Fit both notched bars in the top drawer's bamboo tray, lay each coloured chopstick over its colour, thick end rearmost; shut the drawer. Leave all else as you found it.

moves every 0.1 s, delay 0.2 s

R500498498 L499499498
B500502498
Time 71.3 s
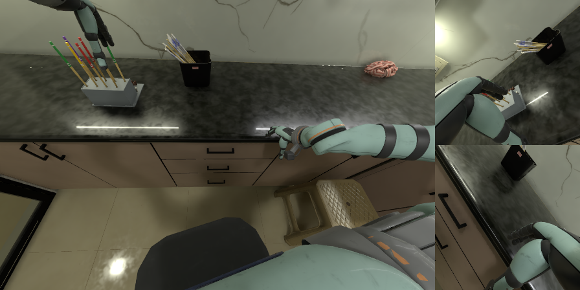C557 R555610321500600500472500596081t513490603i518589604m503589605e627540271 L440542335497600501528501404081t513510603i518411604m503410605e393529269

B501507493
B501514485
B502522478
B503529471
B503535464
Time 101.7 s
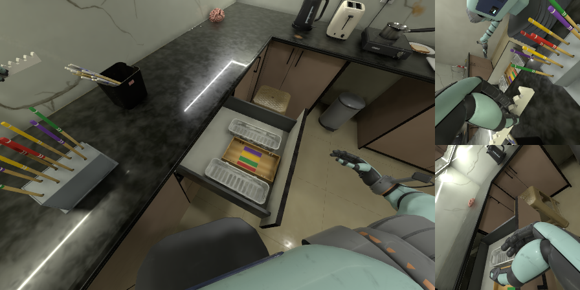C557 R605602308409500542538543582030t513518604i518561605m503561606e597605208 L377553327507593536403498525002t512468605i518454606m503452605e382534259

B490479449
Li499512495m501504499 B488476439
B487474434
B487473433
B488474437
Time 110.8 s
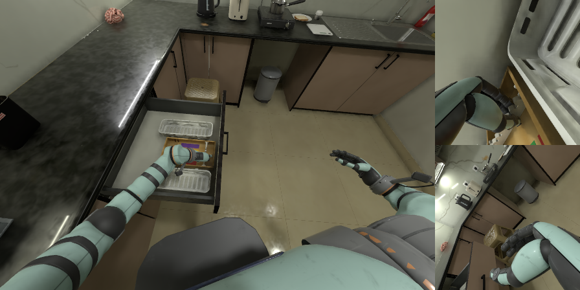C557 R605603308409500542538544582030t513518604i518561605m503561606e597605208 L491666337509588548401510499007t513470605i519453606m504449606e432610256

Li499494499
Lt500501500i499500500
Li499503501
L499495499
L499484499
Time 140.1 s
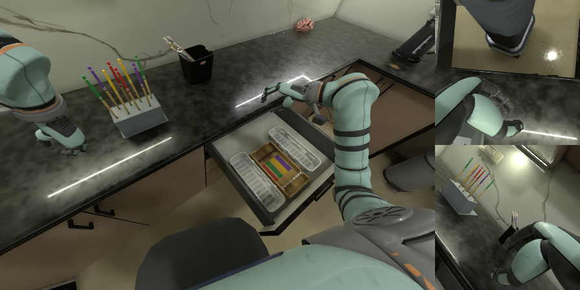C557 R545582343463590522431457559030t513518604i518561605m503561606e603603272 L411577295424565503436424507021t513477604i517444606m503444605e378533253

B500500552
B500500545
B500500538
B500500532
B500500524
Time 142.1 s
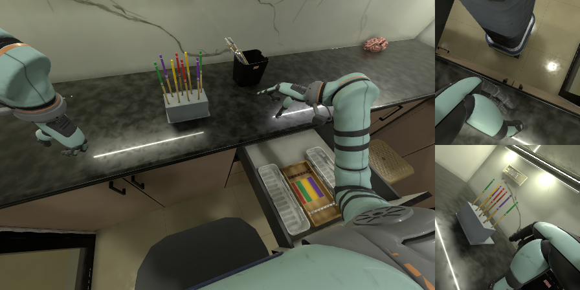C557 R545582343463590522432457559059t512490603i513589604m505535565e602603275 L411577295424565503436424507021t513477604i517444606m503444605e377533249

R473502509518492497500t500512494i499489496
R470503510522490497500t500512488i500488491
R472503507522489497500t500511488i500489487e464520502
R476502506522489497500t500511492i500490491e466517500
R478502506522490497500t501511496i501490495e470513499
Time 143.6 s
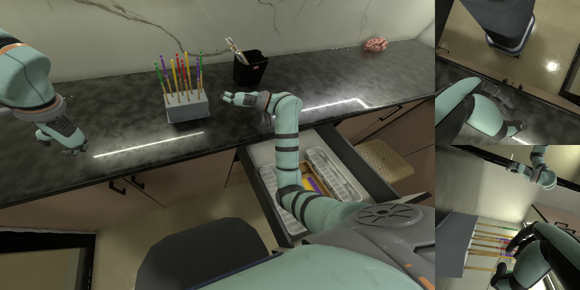C557 R510588357443536574419459458010t515523591i515554591m506537562e565618277 L411577295424565503436424507021t513477604i517444606m503444605e377533249

R478503509522489497500t500501500i500501500m500499500
R477502510521490497500m500500501
R477502510519491497500e489490517
R479503509516493498500e494489517
R484502507512495498500e495491513
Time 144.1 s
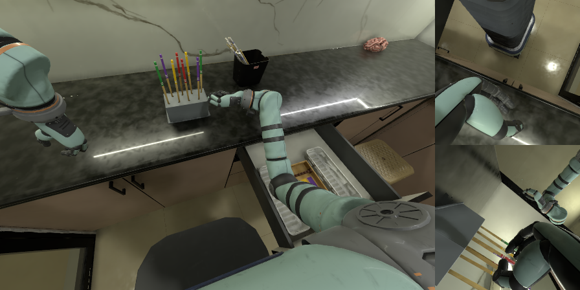C557 R497590363429509570429486431006t515526590i515553591m505536562e559614284 L411577295424565503436424507021t513477604i517444606m503444605e377533249

R489500504508497499500
R495499501
hold
R500498498500500499500
hold
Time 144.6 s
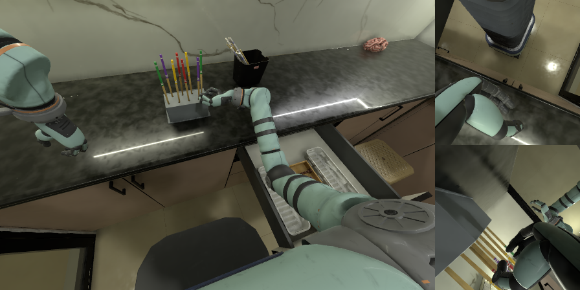C557 R490591366425499566434499425008t515525590i515554591m505537563e556611289 L411577295424565503436424507021t513477604i517444606m503444605e377533249

R500498500500500500500
R495499506499500501500
R490500511
R489499510499500501500
R491498507e496493509
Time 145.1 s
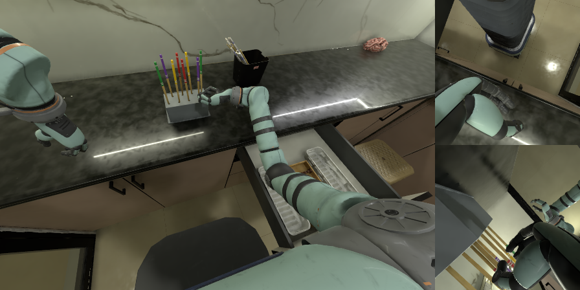C557 R487591369424500565435499424008t515525590i515554591m505537563e554609292 L411577295424565503436424507021t513477604i517444606m503444605e377533249

R494498505e501493508
R497499503e502495506
R498498501e501496504
R499498500e499498503
hold
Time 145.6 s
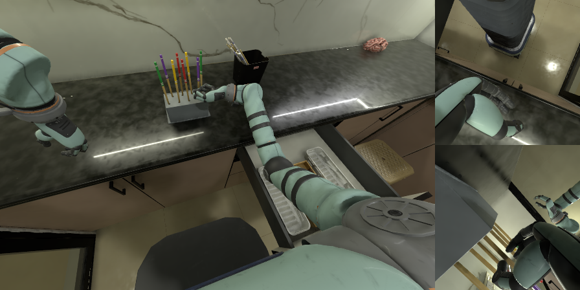C557 R484591372424500565435498424008t515525590i515554591m505537563e554607295 L411577295424565503436424507021t513477604i517444606m503444605e377533249

hold
hold
Rt500505500i500495500
hold
hold
Ri501495500
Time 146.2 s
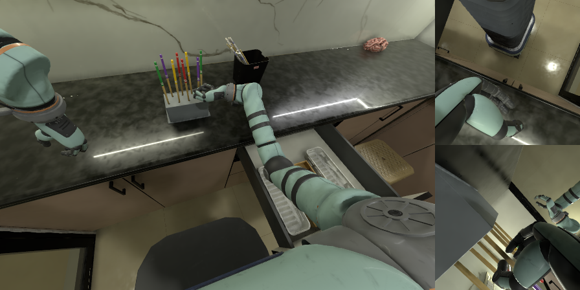C557 R484591372424500565435498424005t515527590i515552592m505537563e554607295 L411577295424565503436424507021t513477604i517444606m503444605e377533249

Ri501495500
Rt500502500i501495500
Rt500499500i500499500
Rt500502498i500498498m500500498
Rm500500497
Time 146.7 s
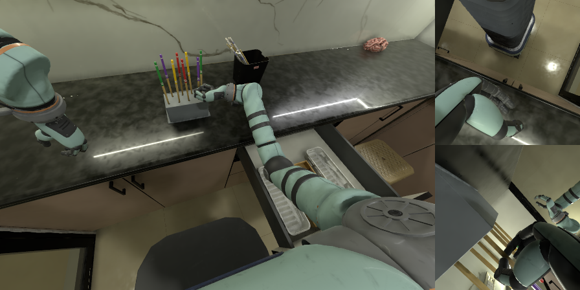C557 R484591372424500565435498424000t515529591i516546592m505537563e554607295 L411577295424565503436424507021t513477604i517444606m503444605e377533249

Rt500504498i500497498
Rt500503499m500500497
hold
Rm500500497
R501495499
R502490499t500502500
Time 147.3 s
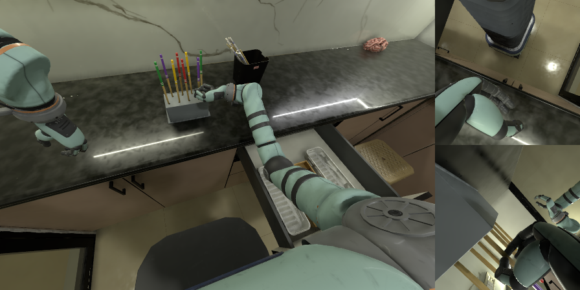C557 R484591372424500565435498424000t515530590i516546591m505537558e554607295 L411577295424565503436424507021t513477604i517444606m503444605e377533249

R502479500i500498500
R502465500t500501500
R502457499
R502456498m500500501
R501463498
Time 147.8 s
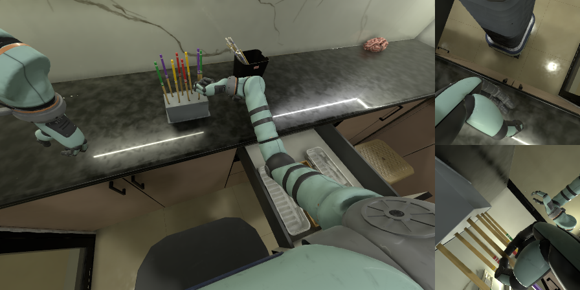C557 R484580372425500566434498425000t515530591i516546592m505537557e556602299 L411577295424565503436424507021t513477604i517444606m503444605e377533249

R500473499
R500483499
R501492499
R501497499
hold
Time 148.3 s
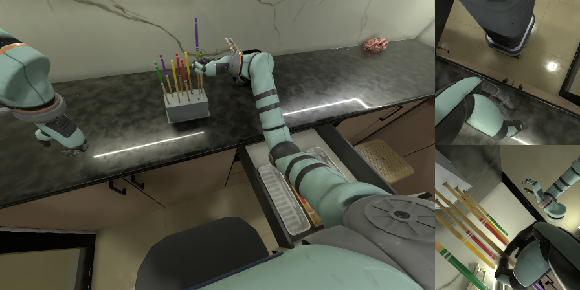C557 R484565372424500565435498424000t515530591i516546592m505537557e557598304 L411577295424565503436424507021t513477604i517444606m503444605e377533249

hold
R524499487497501496500
R548500476493503491500
R555505472492503490500
R553512472491503489500
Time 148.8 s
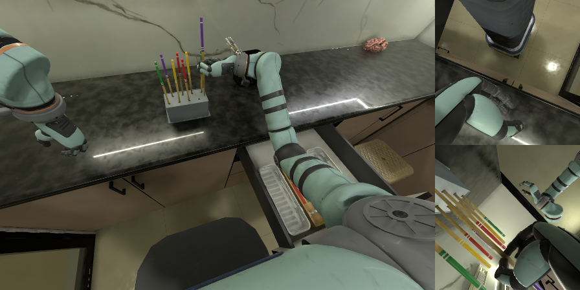C557 R495566367427508567432498426000t515530591i516546592m505537557e568599301 L411577295424565503435424507021t513477604i517444606m503444605e377533249

R551516474491503488500
R549518476491503488500e545496477
R548520476491504489500e542495474
R549521476490505488500e542493472
R548524476490505488500
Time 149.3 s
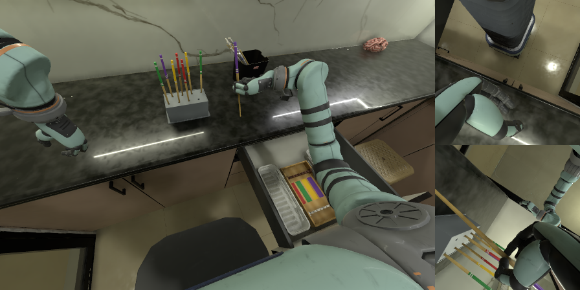C557 R520575355435531569427501431000t515530591i516546592m505537557e589599292 L411577295424565503436424507021t513477604i517444606m503444605e377533249

R546526476490505488500
R545527477490505488500
R545528478490506488500
R543528478490507488500
R542530478490507488500
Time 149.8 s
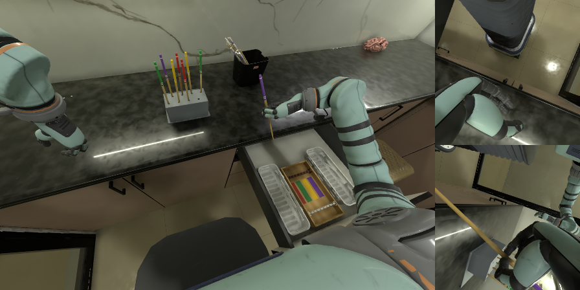C557 R547590342452556567421506439000t515530591i516546592m505537557e610595274 L411577295424565503436424507021t513477604i517444606m503444605e376533249

R543532478490507488500
R543533478489508488500
R542532478489508488500t501503499e510493472
R541533478489508488500
R541535479489509488500
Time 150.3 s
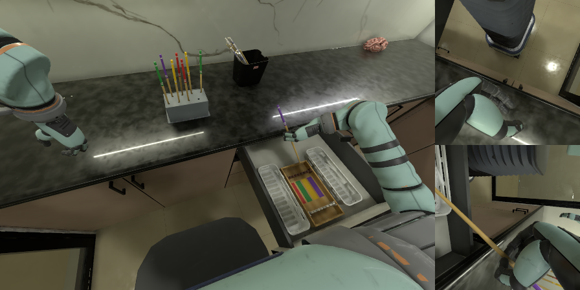C557 R574610329478578559414514450000t515530591i516546592m505537557e622589251 L411577295424565503436424507021t513477604i517444606m503444605e376533250

R541536479489509489500
R542536479489509489500
R541536480489509489500
R540538480488510489500e499501490
R539540479488510490500e497504492
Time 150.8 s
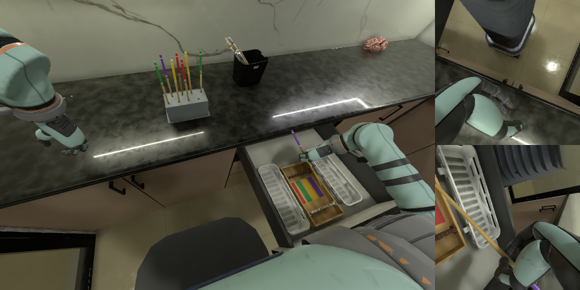C557 R595628319501589545411521460000t515530591i516546592m505537557e624587241 L411577295424565503436424507021t513477604i517444606m503444605e376533250

R538539478489509490500e497505494
R537538479489509490500e497505497
R534533481491508491500e497505500
R528527484492506493500e496506501
R519520488494504495500
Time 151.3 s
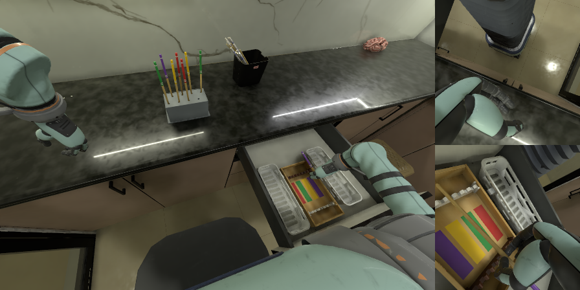C557 R617650307523595523409529470000t515530590i516546592m505537557e622589237 L411577295424565503436424507021t513477604i517444606m503444605e376533250

R512513492496503496500
R506506496
hold
hold
hold
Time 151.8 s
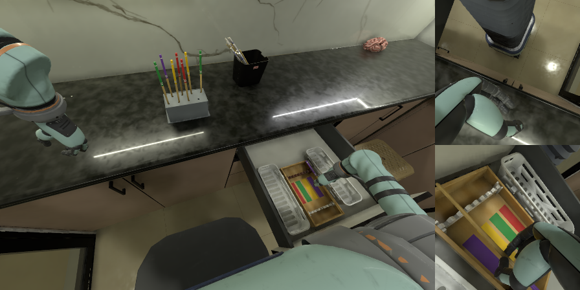C557 R625659303531594514410533473000t515530590i516546592m505537557e621591238 L411577295424565503436424507021t513477604i517444606m503444605e376533250

hold
hold
R499498500
hold
R499498500
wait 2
R499509497502500500500
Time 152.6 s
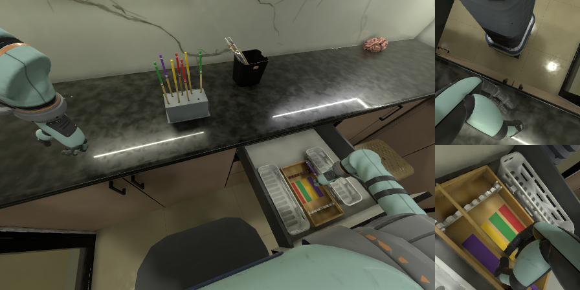C557 R625659303531594514410533473000t515530590i516546592m505537557e621591238 L411577295424565503436424507021t513477604i517444606m503444605e376533250

R499518496503499500500t500501499i501497498
R499516497
R499511498
R499508499
R500507499
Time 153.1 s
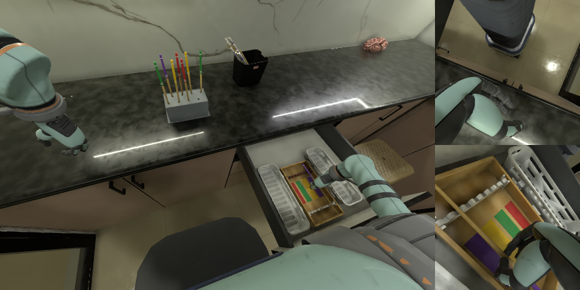C557 R625666302530594517410534473000t515530590i516545591m505537557e618596237 L411577295424565503436424507021t513477604i517444606m503444605e376533250

R500503499
hold
hold
Ri500499500
Rt500501500
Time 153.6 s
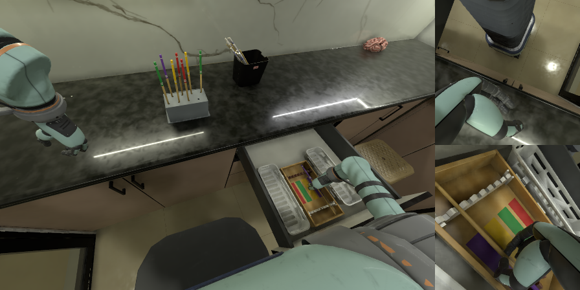C557 R625668302530594517410534473000t515530590i516545591m505537557e617597238 L411577295424565503436424507021t513477604i517444606m503444605e376533250

Rt500499500i500501500
Rt500498500
Rt500498500i500502500
Rt500497500i500503500
Rt500496500i500504499
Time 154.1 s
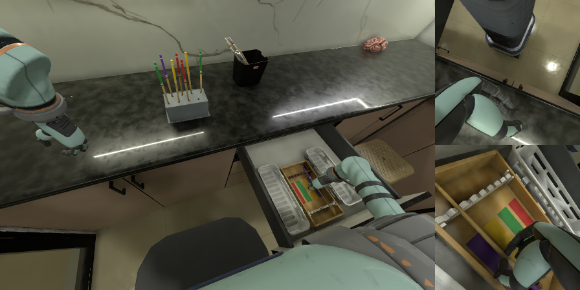C557 R625668302530594517410534473001t515528591i516546592m505537558e617597238 L411577295424565503436424507021t513477604i517444606m503444605e376533250

Rt500495500i500503500
hold
Rt500497500
R500496499
R498486498
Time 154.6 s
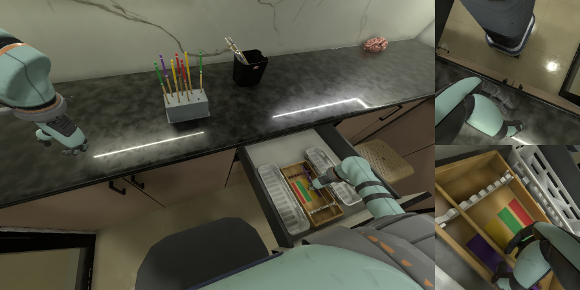C557 R625668302531594517410534473007t515524590i516550592m505537558e617597238 L411577295424565503436424507021t513477604i517444606m503444605e376533250

R493473499502499501500t500501501i499502500m500500501
R477465504507496505500t500503500m500500503
R461462510512494510500t500503500m500500504e501497488
R453463514514492513500e496504491
R451467517515491513500e494508496
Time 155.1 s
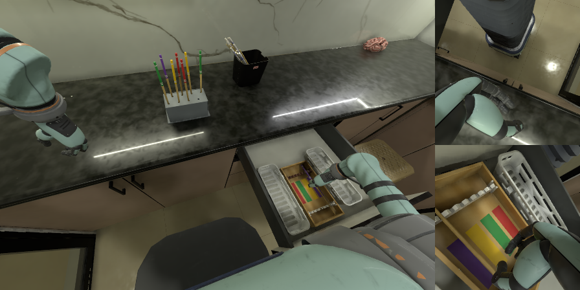C557 R617656304525594525409532472007t515524591i515552592m505537559e620592234 L411577295424565503436424507021t513477604i517444606m503444605e376533250

R451469519515491513500m500500501e492510501
R451469520515491513500e491513505
R450469521514491513500e489515510
R450470521514491513500
R449470522514491513500
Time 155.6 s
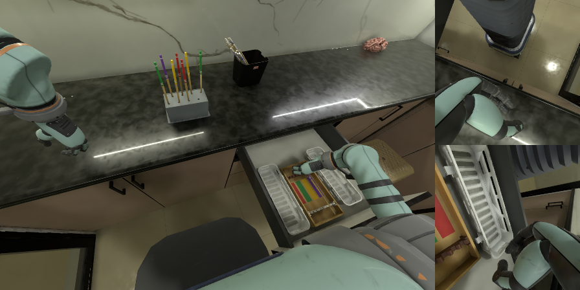C557 R587637316495584553409518463006t515526590i515553592m505537562e616598233 L411577295424565503436424507021t513477604i517444606m503444605e376533250

R449471522514492513500
R450471523514492513500
R450470524513491512500
R449471525513491512500e476519534
R448473526513492512500e470520535
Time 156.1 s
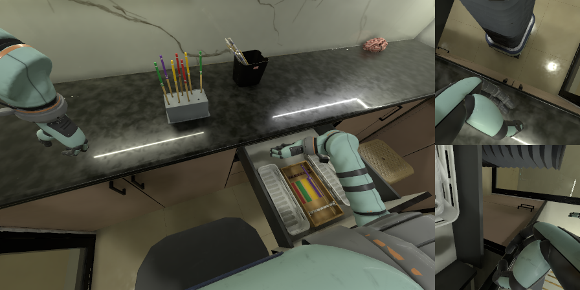C557 R561624329471567568412509453006t515526590i515553592m505537562e610605242 L411577295424565503436424507021t513477604i517444606m503444605e376533250

R449473527512492512500e468516537
R450473528512492511500e466512540
R450473530512492511500e464509541
R450473531511492512500e461506541
R451474530511492512500e458502539
